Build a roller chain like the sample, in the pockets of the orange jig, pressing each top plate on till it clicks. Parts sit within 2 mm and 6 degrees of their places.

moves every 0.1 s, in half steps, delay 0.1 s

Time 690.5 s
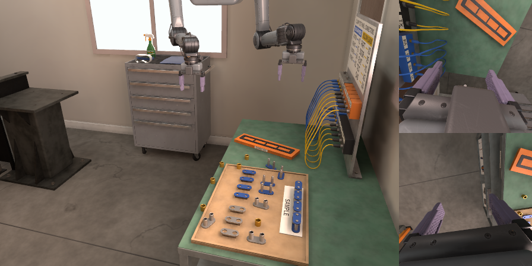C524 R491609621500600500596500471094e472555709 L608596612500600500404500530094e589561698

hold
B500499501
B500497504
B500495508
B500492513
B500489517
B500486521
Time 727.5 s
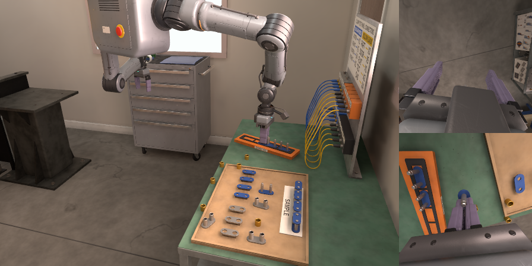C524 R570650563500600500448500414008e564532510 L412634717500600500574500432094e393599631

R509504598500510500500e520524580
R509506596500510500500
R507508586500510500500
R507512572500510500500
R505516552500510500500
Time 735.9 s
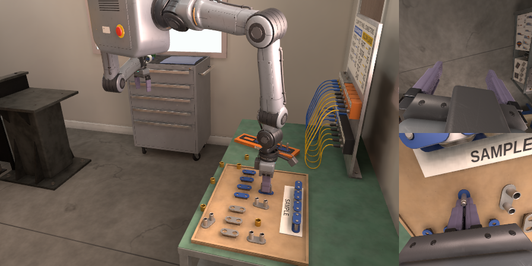C524 R560668492500600500469500405009e550524486 L412634717500600500574500432094e393599631

R500482500
R502472500
R502466500
R500468500
R500478500
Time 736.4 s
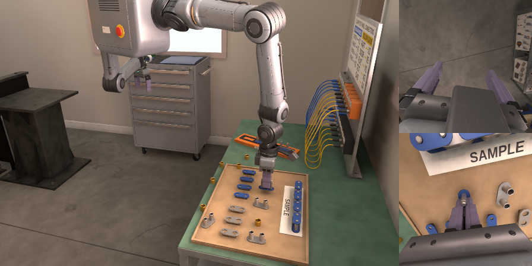C524 R561662492500600500469500405008e547517481 L412634717500600500574500432094e393599631

R500490500
R500496500
hold
hold
R500482512500502500500
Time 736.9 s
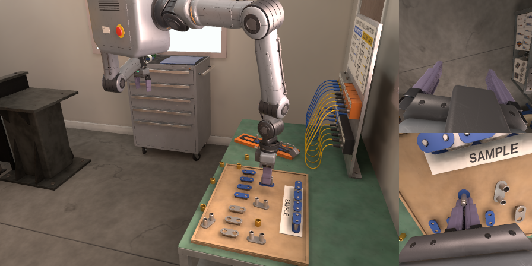C524 R561659492500600500469500405008e546516481 L412634717500600500574500432094e393599631

R499464531500504500500
R500462559500508500500
R501468587500510500500
R502478603500510500500
R501486608500510500500
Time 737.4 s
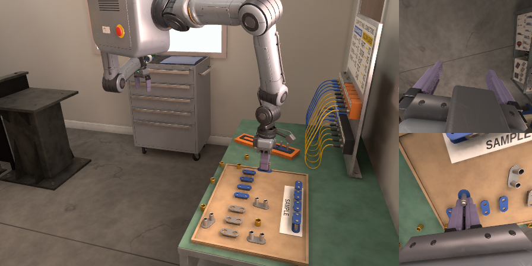C524 R561651508500600500463500407008e545513479 L412634717500600500574500432094e393599631

R499492608500510500500
R501498609500508500500
R501500609500508500500
R499500610500510500500
R499500610500510500500
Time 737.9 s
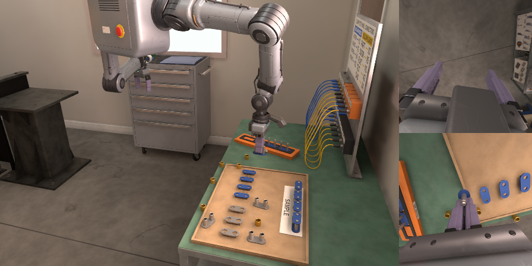C524 R561650538500600500455500411008e553522488 L412634717500600500574500432094e393599631

R501500609500510500500
R501500609500510500500
R499500608500510500500e533534582
R501500609500508500500
R501500609500508500500
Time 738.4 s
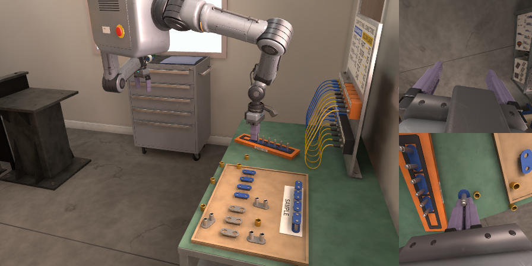C524 R561650568500600500447500415008e562533508 L412634717500600500574500432094e393599631

R499504608500510500500
R500506606500510500500
R501508597500510500500
R501512585500510500500
R499518561500508500500
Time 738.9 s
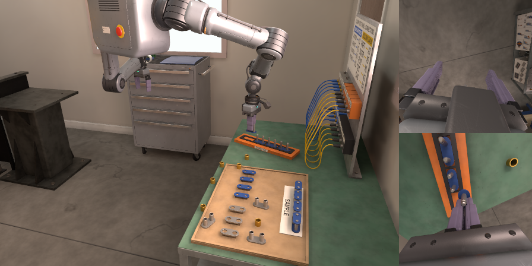C524 R561652599500600499438500421008e566544537 L412634718500600500574500432094e393599631

R499524541500508500500
R501528518
R501530506
R500526500
R500518498
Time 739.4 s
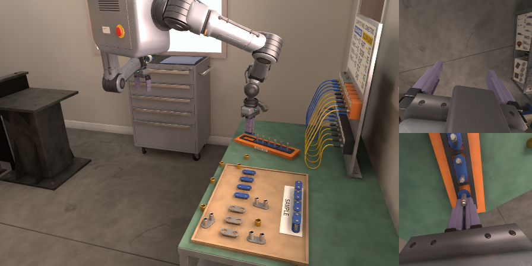C524 R561659605500600499436499424008e564548544 L412634717500600500574500432094e393599631

R500508500
hold
hold
R500510498506500487500
R498518498508500474500e498504488
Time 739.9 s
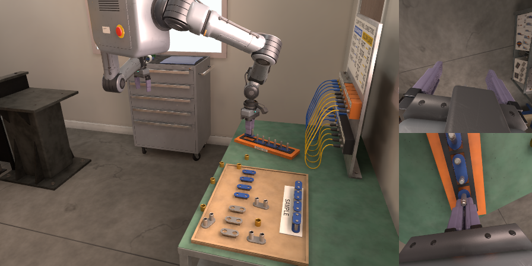C524 R561661605501600500436501424008e564549544 L412634718500600500574500432094e393599631

R495518497505500481500
R498514502
R502510500
hold
R496502499
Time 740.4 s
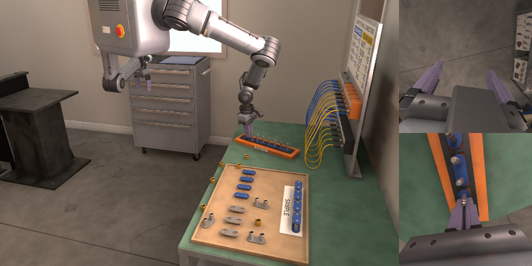C524 R561665605512599503436511424008e563551543 L412634717500600500574500432094e393599631

R492502499
R492502499501500504500
R494504499499500506500
R496504499497500509500
R496504499498500511500
